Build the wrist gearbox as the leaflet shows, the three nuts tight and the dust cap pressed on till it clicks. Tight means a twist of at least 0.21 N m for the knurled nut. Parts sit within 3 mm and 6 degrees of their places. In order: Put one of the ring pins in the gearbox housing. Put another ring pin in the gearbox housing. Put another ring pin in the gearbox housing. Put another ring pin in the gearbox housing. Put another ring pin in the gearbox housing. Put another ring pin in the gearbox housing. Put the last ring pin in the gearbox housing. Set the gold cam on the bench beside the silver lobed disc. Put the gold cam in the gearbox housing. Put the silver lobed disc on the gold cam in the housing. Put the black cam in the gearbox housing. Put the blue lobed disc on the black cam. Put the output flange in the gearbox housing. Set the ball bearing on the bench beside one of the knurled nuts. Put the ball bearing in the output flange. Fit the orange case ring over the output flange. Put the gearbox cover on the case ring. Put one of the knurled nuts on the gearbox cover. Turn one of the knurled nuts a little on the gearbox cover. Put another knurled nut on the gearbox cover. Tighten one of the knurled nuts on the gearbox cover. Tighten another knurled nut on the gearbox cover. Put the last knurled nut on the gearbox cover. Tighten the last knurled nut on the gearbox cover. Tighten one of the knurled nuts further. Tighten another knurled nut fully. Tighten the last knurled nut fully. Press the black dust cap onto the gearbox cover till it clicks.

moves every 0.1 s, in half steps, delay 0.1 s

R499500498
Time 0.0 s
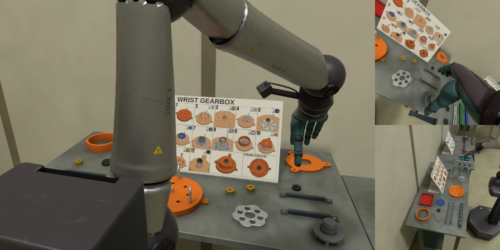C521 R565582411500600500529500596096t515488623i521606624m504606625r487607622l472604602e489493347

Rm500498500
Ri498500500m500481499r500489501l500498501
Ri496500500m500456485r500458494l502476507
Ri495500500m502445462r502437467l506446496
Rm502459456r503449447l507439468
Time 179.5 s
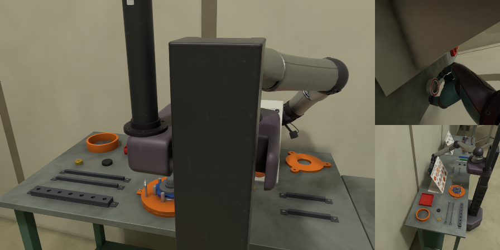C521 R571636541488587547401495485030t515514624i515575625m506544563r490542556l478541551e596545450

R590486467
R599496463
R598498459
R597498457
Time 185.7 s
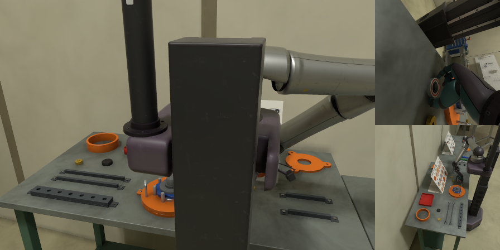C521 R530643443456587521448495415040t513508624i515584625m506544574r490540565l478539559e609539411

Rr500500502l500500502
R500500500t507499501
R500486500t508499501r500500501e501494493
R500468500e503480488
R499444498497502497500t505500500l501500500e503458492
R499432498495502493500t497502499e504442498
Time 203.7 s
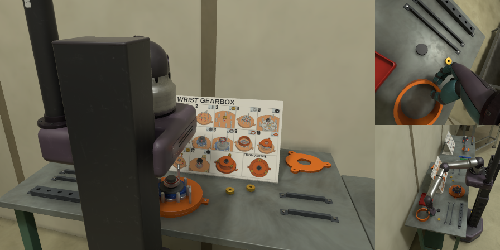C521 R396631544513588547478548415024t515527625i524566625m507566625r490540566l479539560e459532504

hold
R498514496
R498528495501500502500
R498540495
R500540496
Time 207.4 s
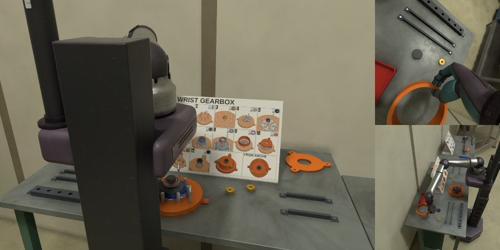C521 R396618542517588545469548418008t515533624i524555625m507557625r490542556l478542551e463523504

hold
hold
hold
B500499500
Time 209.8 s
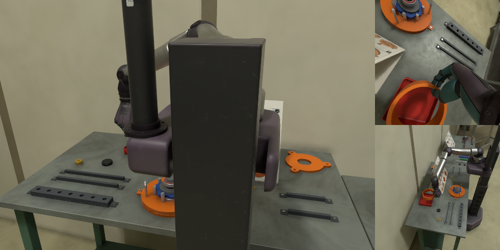C521 R445616528518587545468549419008t515533624i524555625m506557625r490543556l478542551e512521491

R500474496502510499500
R499448494502522499500
R500416489502540499500
R499398478502554499500
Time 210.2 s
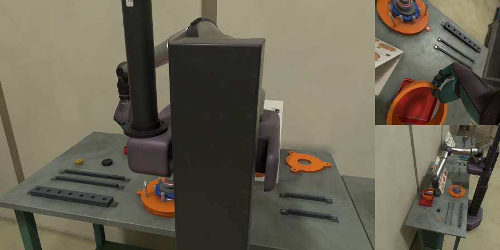C521 R445610527522587543460549422008t515533624i524555625m506557625r490543556l478542551e513516490

R498394461502566499500
R498402446502572499500e522420480
R497424429502574499500e521424478
R500448417502576499500e518430477
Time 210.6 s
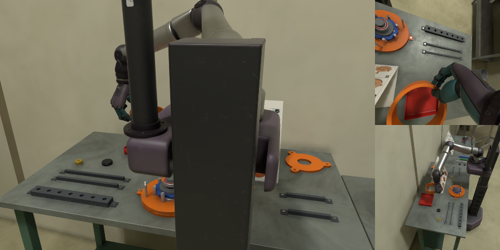C521 R445596521535587533437549440008t515533624i524555625m506557625r490543556l478542551e515506488

R507470412502576499500e514428472
R518486411502576499500e513430470
R533494416502576499500e516428467
R547496423500576500500e518426461
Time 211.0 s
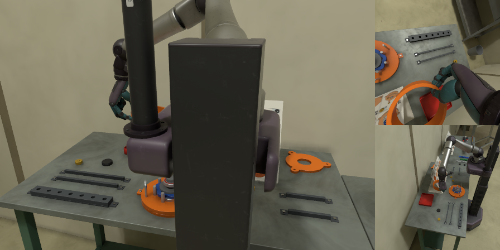C521 R447591507546587516417549472008t515533624i524555625m506557625r490543556l478542551e519494484

R556496429500576500500
R562498433500576500500
R566502436499576498500
R568506437499576498500
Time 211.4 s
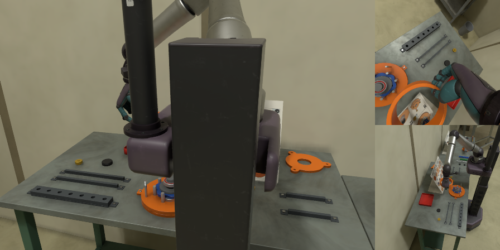C521 R457592493547588493414548515008t515533624i524555625m506557625r490543556l478542551e523478475

R571514438499576498500
R571524438499576498500
R569538439499576498500t500519493
R566554442500576500500
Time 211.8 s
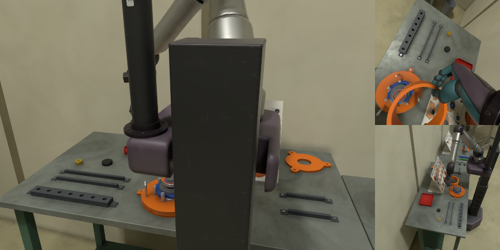C521 R468596482540588473428548550008t515533624i524555625m506557625r490543556l478542551e522468466

R557578451500576500500
R548596459499574498500
R534608472499564498500
R521608482499548498500
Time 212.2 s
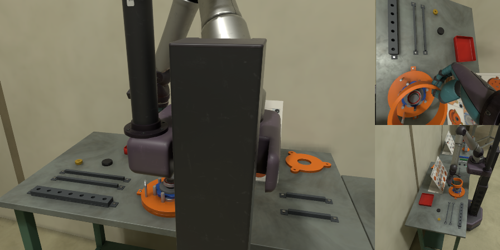C521 R475608475527588460451548573008t514533624i524555625m506557625r490543556l478542551e511467464

R514590492501530497500
R507566497
R505538498
hold
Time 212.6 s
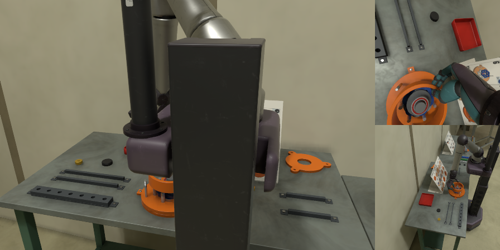C521 R477623474520588456464548580008t514533624i524555625m506557625r490543556l478542551e487476463

hold
hold
hold
R501498497497500499500
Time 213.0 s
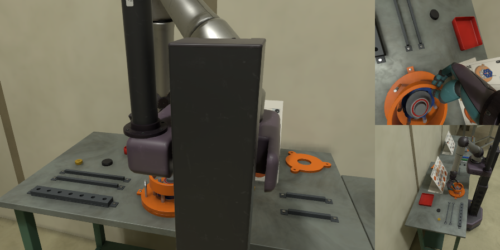C521 R477625474520588457465548581008t514533624i524555625m506557625r490543556l478542551e482479462

hold
R501502497496500500500
R500508496495500498500
R500512496495500498500
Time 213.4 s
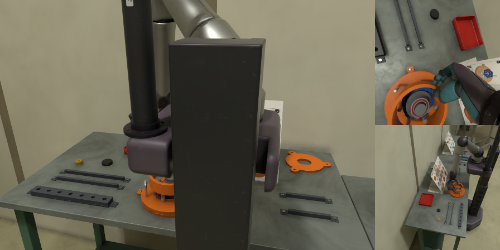C521 R477625474520587456465549580008t514533624i524555625m506557625r490543556l478542551e485479464

R501512497
R500512496
R502512495
R502514495
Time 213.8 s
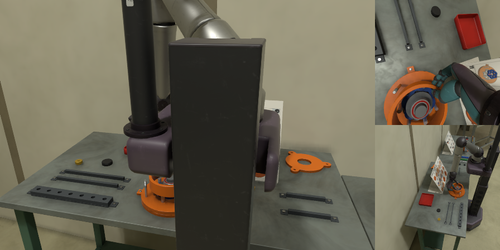C521 R477628474521587455465550579008t514533624i524555625m506557625r490543556l478542551e484482466

R501514497t502519493i498495498
R503514497
R501512497
R500512496
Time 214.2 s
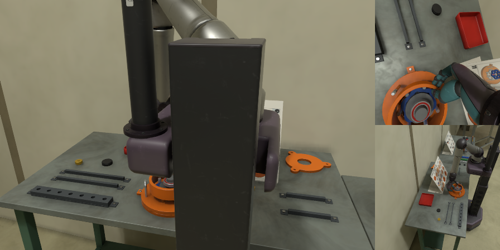C521 R477630474521587455465550579008t515533624i523555625m506557625r490543556l478542551e482483466

R500512496
R503512497
R503512497
R503512497
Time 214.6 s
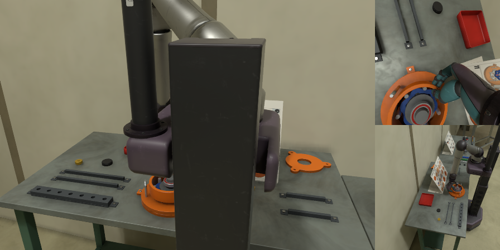C521 R477632474521587455465550579008t515533624i523555625m506557625r490543556l478542551e479486466

R500512496
hold
hold
R501500497
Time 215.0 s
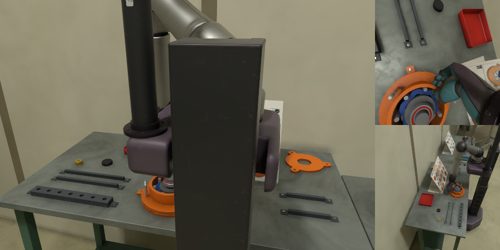C521 R477634474521587455465550579008t515533624i523555625m506557624r490543556l478542551e477488466

hold
hold
R501496497
hold
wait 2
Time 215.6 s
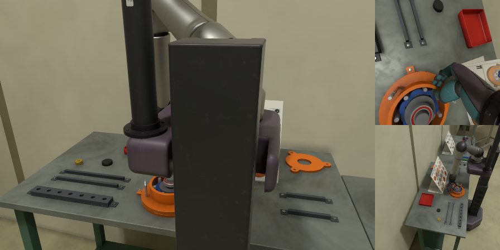C521 R477634474521587455465550579008t515533624i523555625m506557624r490543556l478542551e477488466

R501500497500500500500t502517494m499490495
Rt501508498i500498499m500495498
Rt500499500i500501500m500501500
Rt500498500i500503500m500503500
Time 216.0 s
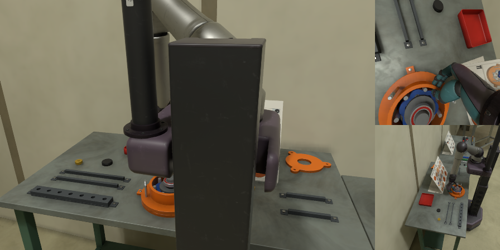C521 R477634474521587455465549580008t515532624i523555625m506557624r490543556l478542551e476488466

Rt500496500i500505500m500505500
Rt500495500i500509501m500507501r500499502l500499501
Rr500498506l501498505
Rt501500500r500499504l500498504
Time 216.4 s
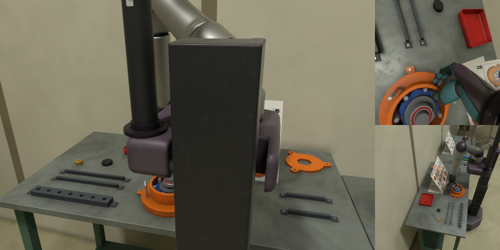C521 R477634474521587455465550579022t514527624i523564626m506564625r490542558l478541552e477488466

Ri500501500m500502500r500497504l501498506
Rr500498504
Rl501499504
hold
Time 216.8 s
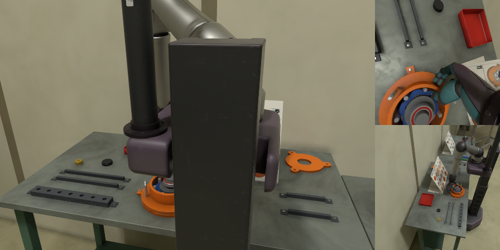C521 R477634474521587455465550579022t515528624i523565626m506565625r490539563l479539558e477488466

Rr500500502l500500501
hold
Rr500501501
R503490497r500501501
R503468497
R511442495503500501500t500491500i500509500m500508500
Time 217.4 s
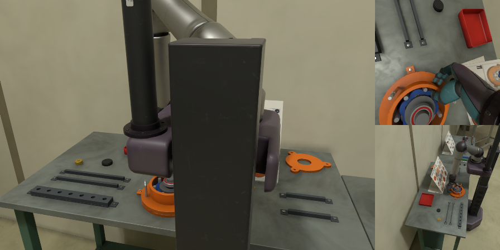C521 R477634474521587455465550579022t515528624i523565626m506565625r490540566l479539559e477488466

R539420494503498503500t500479500i500521500m500520500
R570412491505496502500t500472500i500528500m500527500
R600422489506496504500m500521500
R619438487508496503500
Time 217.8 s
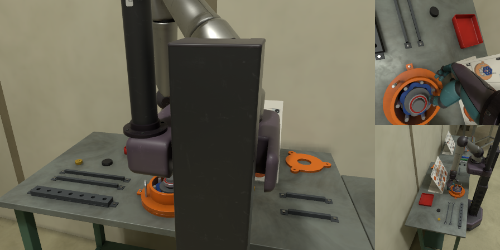C521 R484621474520588457463548580068t515506625i523589626m506588625r490540566l479539559e489474462

R629456485509496505500e522468480
R634466487509494505500e517484495
R638474485509494505500e527498512
R640480486511494504500
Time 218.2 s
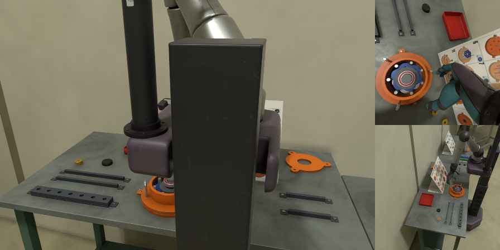C521 R504614472519591462460542581081t515499624i523594626m506595625r490540566l479539559e493470460

R640484486511494506500
R640488486511494506500
R640490486511494506500e585522550
R640494486511494506500e594528550
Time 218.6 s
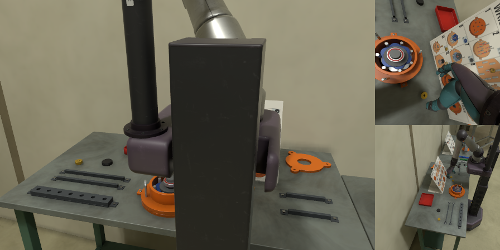C521 R525611471517593468456537582081t515499624i523594626m506595625r490540566l479539559e500471465

R640496486511494506500e602532547
R641496484511494506500e612534540
R642498485511494506500e617536533
R642498485512494508500e621538526
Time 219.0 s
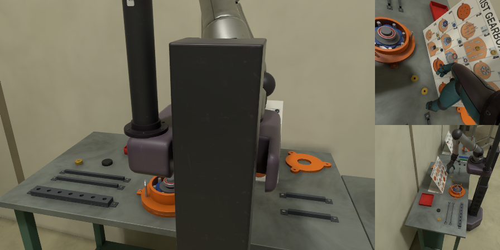C521 R548611470515595474452530583081t515499624i523594626m506595625r490540566l479539559e517476473

R641498492512494508500
R642498499512494508500
R639498509512492508500
R636500521511494506500
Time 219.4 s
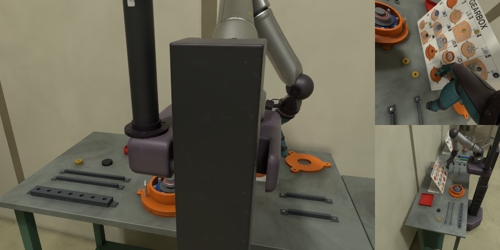C521 R574611469511598482447521583081t515499624i523594626m506595625r490540566l479539559e541484476

R631500539511494506500
R623500555511494506500
R615502572510494507500
R607508584510494507500
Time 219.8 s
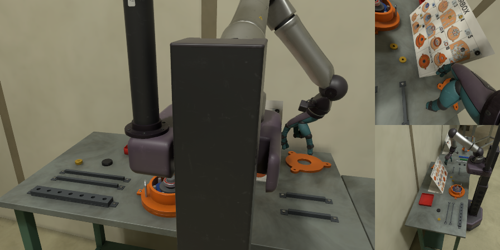C521 R593611475508599488444514582081t515499624i523594626m506595625r490540566l479539559e552489476

R602518588510494507500
R598530588511494506500
R591548582511496506500
R581568574510496507500
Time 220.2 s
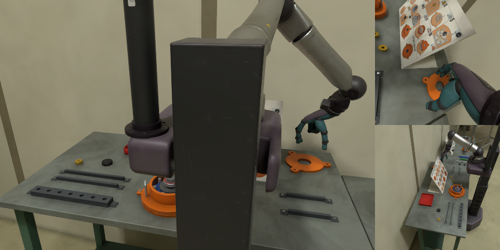C521 R610613490504600493441508580081t515499624i523594626m506595625r490540566l479539559e564500476

R565592559509496505500
R547604543508496503500
R527598525507498501500
R511576510
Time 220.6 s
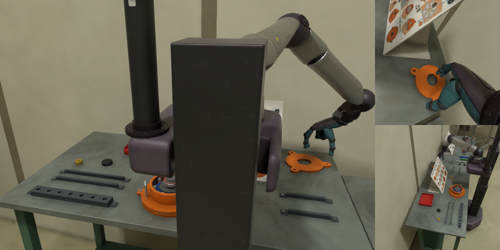C521 R623627501500600498438502579081t515499624i523594626m506595625r490540566l479539559e575518474

R502546504504500500500
hold
hold
hold
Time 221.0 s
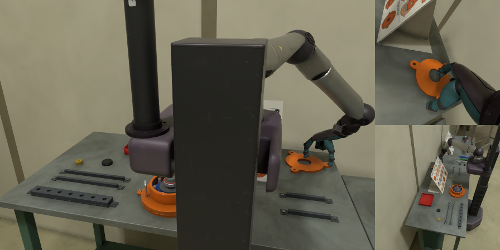C521 R624637502499600500438500578081t515499624i523594626m506595625r490540566l479539559e579528472

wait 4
R497498499
hold
hold
hold
R497506497
R496514495
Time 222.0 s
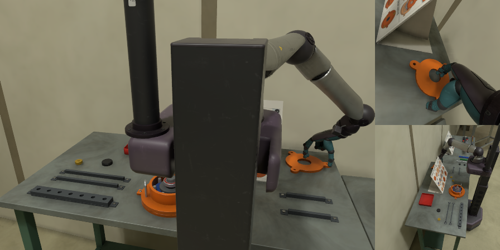C521 R624637502500600500438500578081t515499624i523594626m506595625r490540566l479539559e579528472

R496524495
R498528496
R498528496
R498522495
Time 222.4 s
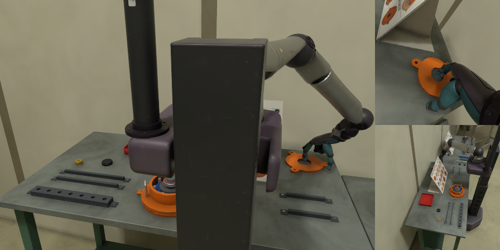C521 R624641502500600500438500578081t515499624i523594626m506595625r490540566l479539559e579530472

R496512491
R493506484
R488502473
R485498465
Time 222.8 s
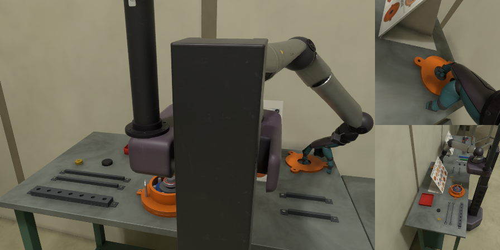C521 R623643500500600500438500578081t515499624i523594626m506595625r490540566l479539559e580532471

R481498456
R479498448
R477498442i501499500
R477498438
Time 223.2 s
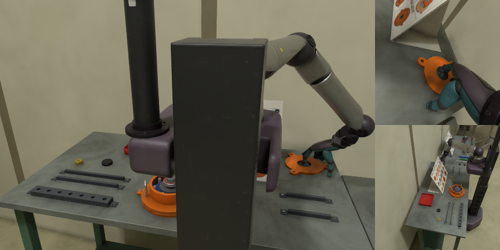C521 R620643493500600500438500579081t515499624i523596625m506595625r490540566l479539559e580529471

R476498441i502499500
R478498444
R482498453i502498500
R486498464i501498500
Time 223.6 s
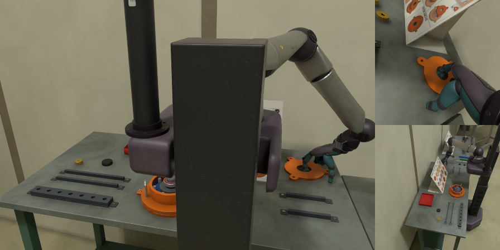C521 R617643484500600500438500579081t515499624i524596625m506595625r490540566l479539559e580526471

R491492480
R496484491
R499474498
R501470502500498500500
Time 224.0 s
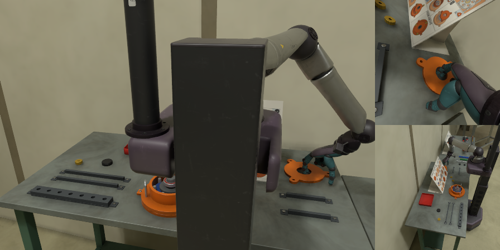C521 R616641481500600500438500578081t515499624i525594625m506595625r490540566l479539559e580523471

R505476507500486500500i499500500
R509484511500474500500i499501500
R515490515500462500500
R519494518500456500500
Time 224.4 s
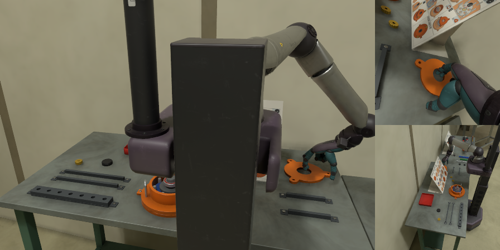C521 R617638482500600500431500573081t515499624i524595625m506595625r490540566l479539559e579522471

R520494520500452500500
R520494520500450500500
R518492521500450500500
R518494521500450500500
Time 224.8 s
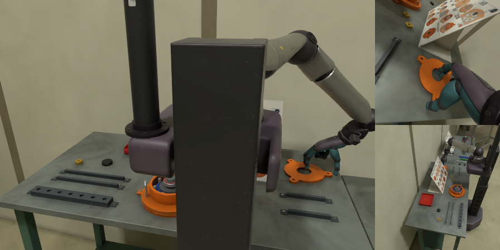C521 R621637486500600500412499548081t515499624i524595625m506595625r490540566l479539559e581529471

R516494517500456500500
R515496513499464498500
R508496508500478500500
R503496503500488500500
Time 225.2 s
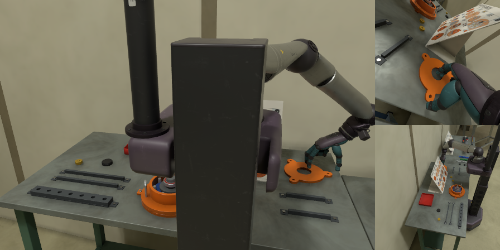C521 R623637489500600500404500529081t515499624i524595625m506595625r490540566l479539559e581534470

R500498500
hold
hold
R496514502
R495528504499500498500
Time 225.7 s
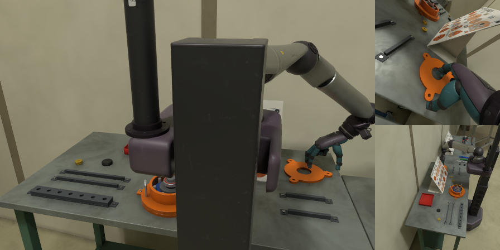C521 R624637489500600500403500526081t515499624i524595625m506595625r490540566l479539559e582535469

R495536504
R497536503
R498530501
R499522498
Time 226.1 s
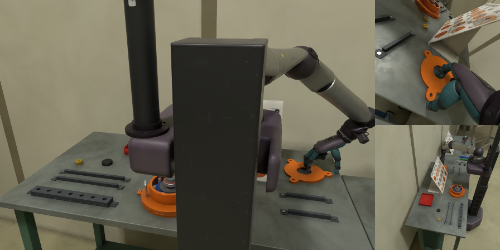C521 R623642490500600499403500526081t515499624i524595625m506595625r490540566l479539559e582539469

R499512498
hold
Rt500506500i500494500m500494501
hold
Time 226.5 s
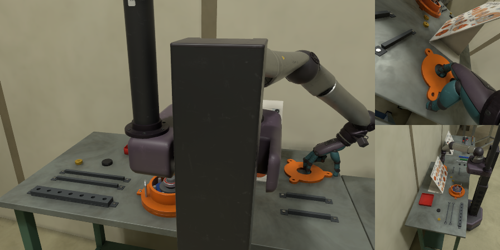C521 R623644490499600500403499526081t515499624i524595625m506595624r490540566l479539559e583542468

Rt500506500i500494500
Rt500507500i500494500
Rt500502500i500499500
hold
Rt500510501i500495501m499496501
Rt501525499i499488500m499489500r500500497l500501498
Rt502539495i499481499m499482499l501500497
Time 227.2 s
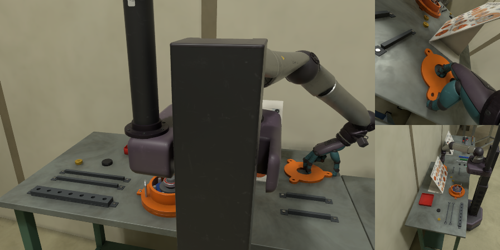C521 R623644490499600500403499525073t515503624i524589625m507594625r490540566l479539559e583542468

Rt502541493i499478498m500481498r500500497l501501497
Ri499477498r500500497l501501498
Rt503540493i499476498m499482498r500500497l500500498
Rm499483498r500500497l500500498
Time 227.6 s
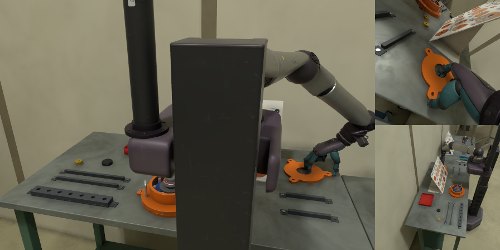C521 R623644490500600500403500526068t515506624i524589625m507590625r490540562l479540556e583542468

hold
Rr500500497l500501498
hold
hold
R498488496499502498500r499501498l500501498
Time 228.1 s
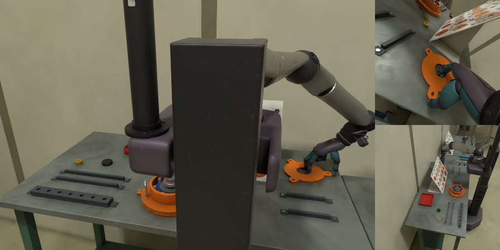C521 R623644490500600500403500526068t515506624i524589625m507590625r491540558l479540553e583542468

R498468496
R498432496499504498500
R497400499502506499500r500502499
R497372499503510501500
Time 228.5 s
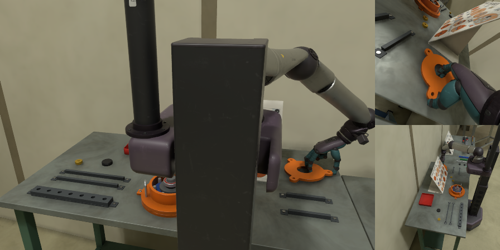C521 R623640490501600499404501527068t515506624i524588625m507589625r490541556l478541551e581538469

R497362497501512502500
R495358498501512502500
R494358496499512503500
R493358499499514503500
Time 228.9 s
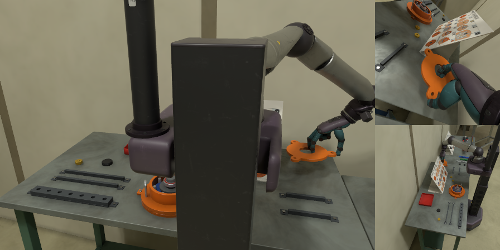C521 R623616490501600500406501533068t515506624i524588625m507589625r490543556l478541551e576516473

R492358497499514503500
R490358498501514502500
R489360496501514502500
R485360496501514502500
